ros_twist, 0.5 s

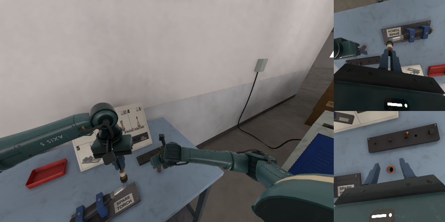R 496 -144 76, 58 11 -80, 20 -98 1, 55. L 423 19 211, 0 -1 -100, 25 97 -1, 8. Base. Camera 113 -35 573, 82 -34 -46, -39 -92 0

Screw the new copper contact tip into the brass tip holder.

right_twist: {linear: {x: 0.071, y: -0.037, z: 0.090}, angular: {x: -0.05, y: 0.41, z: -0.09}}
right_gripper: {position: 0.055}
left_twist: {linear: {x: 0.000, y: 0.000, z: 0.000}, angular: {x: 0.02, y: 0.03, z: 2.07}}
left_gripper: {position: 0.000}
cmd_vel: {linear: {x: 0.000, y: 0.000}, angular: {z: 0.000}}
